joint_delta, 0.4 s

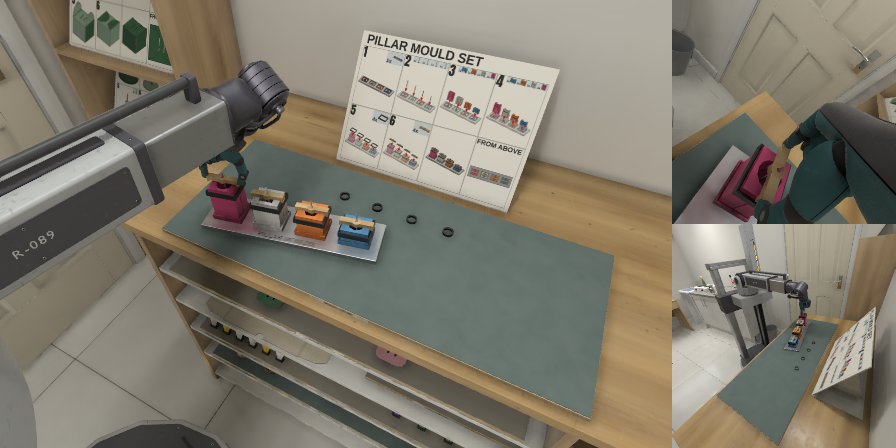R joints -6 87 119 35 -101 -109, 578 154 129, -1 1 -100, -46 89 1, 37, tips 15 7 122, 15 85 123, 7 32 71, -8 28 65, -17 31 56. Torso joints 708. Base. Camera 268 -484 710, 47 48 -74, 69 -72 -3

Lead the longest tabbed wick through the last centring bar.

R500492500499508495499t500499500i500501500m500500501r500500501l501500501 B500500500
